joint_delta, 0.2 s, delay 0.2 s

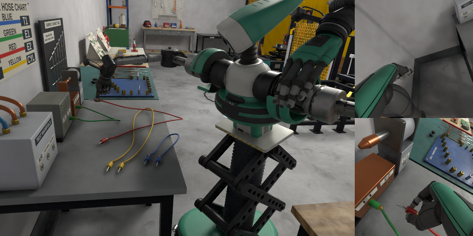R joints 71 93 -61 95 60 -88 122, 448 -625 86, 30 4 -95, -37 -92 -15, 5, tips 16 31 125, 16 57 126, 7 45 64, -10 42 57, -22 41 52. L joints 134 92 -63 123 102 -108 34, 338 351 363, 0 0 -100, -100 0 0, 96, tips 15 12 123, 21 -106 124, 4 -106 125, -13 -107 122, -28 -104 102. Torso joints 176. Base. Camera 880 645 520, -56 -74 -38, -81 58 5

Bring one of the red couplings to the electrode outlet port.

R492452504369493510486495t501511497i502489496m500500499r500501499l501499500 B500500500
